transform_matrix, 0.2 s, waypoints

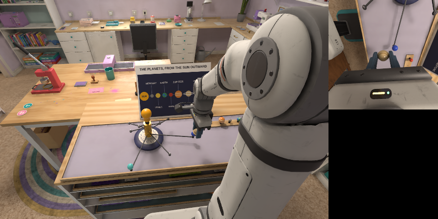R 415 -47 138, 0 -1 -100, 100 5 0, 32. Base. Camera 6 141 658, 73 -8 -67, -11 -99 0
matrix: -0.051 0.999 0.001 0.415 0.999 0.051 -0.011 -0.047 -0.011 0.001 -1.000 0.138; gripper: 0.032
base: 0.000 0.000 0.000

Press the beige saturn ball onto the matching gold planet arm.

matrix: -0.052 0.999 0.000 0.397 0.999 0.052 -0.005 -0.006 -0.005 0.000 -1.000 0.137; gripper: 0.027
